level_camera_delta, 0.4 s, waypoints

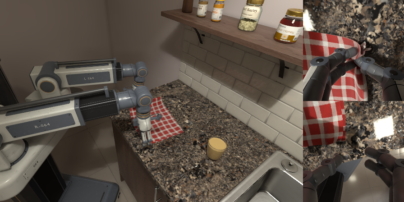R -23 668 576, 0 100 0, 36 0 -93, 36, tips 0 -27 146, 12 26 146, -12 26 147. L -89 700 863, -18 98 2, -34 -8 94, 0, tips 0 9 144, 12 -2 145, -12 -2 146. Camera 744, 1 61 79, 100 -2 0

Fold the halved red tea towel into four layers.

R501506514508500503501t500499500i500500500m500500500 L500500500t500471481i500521488m500524486
